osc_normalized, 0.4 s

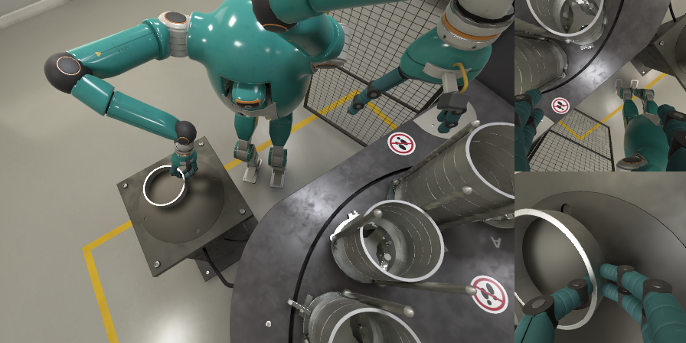R 406 -205 29, 26 -26 -93, -66 66 -37, 0, tips 0 -10 145, 12 7 146, -12 8 146. L 379 354 508, 0 0 -100, 0 -100 0, 126, tips 0 73 146, 12 -72 147, -12 -72 147. Camera 668 199 853, -37 -15 -92, -23 97 -6

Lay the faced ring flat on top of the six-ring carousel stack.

[-0.004, 0.127, 0.417, -0.004, 0.001, 0.082, 1.00, 0.000, 0.000, 0.000, 0.000, 0.000, 0.000, 0.000, 0.000, 0.000, 0.000, 0.000, 0.000, 0.000, 0.000, 0.000, -0.49, 0.000, -0.062, 0.002, 0.000, 0.084, 0.002, 0.000, 0.084, 0.002]
